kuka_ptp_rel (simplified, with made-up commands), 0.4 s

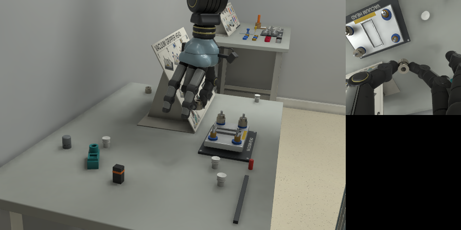R joints 5 77 28 130 50 -37 -117, 395 170 144, 1 0 -100, 26 97 1, 19, tips 0 -22 175, 30 95 176, 0 20 177, -30 98 176. Torso joints 911. Base. Camera 49 1141 488, 37 -86 -35, -91 -41 5

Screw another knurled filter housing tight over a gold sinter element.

PTP_REL {A1 -1.74, A2 4.22, A3 -2.62, A4 1.30, A5 -7.64, A6 -3.15, A7 -4.97}
GRIP(4.7)
SET_torso({t1 -0.9})
